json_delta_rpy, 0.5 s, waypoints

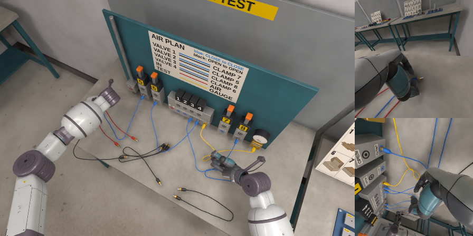R 828 -25 943, 21 98 -4, 0 -4 -100, 8, tips 24 38 133, 26 79 136, 9 54 93. L 831 690 813, 24 19 -95, 55 -83 -3, 9, tips 24 -37 133, 26 -79 135, 9 -54 93. Base. Camera 469 -84 1949, 40 25 -88, 49 -87 -3

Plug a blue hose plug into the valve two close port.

{"right": {"position": {"x": 0.0, "y": -0.6, "z": 0.0}, "thumb": {"thumb_x": -0.5, "thumb_y": -0.7, "thumb_z": 0.0}, "index": {"index_x": 0.2, "index_y": -0.2, "index_z": 0.3}, "middle": {"middle_x": 0.0, "middle_y": 0.0, "middle_z": -0.8}}, "left": {"position": {"x": -1.7, "y": 0.2, "z": -11.6}, "rotation": {"roll": 0.0, "pitch": -0.5, "yaw": -0.5}, "thumb": {"thumb_x": 0.1, "thumb_y": 0.0, "thumb_z": 0.0}, "index": {"index_x": 0.2, "index_y": -0.6, "index_z": 0.2}, "middle": {"middle_x": 0.0, "middle_y": 0.0, "middle_z": 0.1}}, "base": {"forward": -0.2, "left": 0.0, "turn_left": 0.0}}
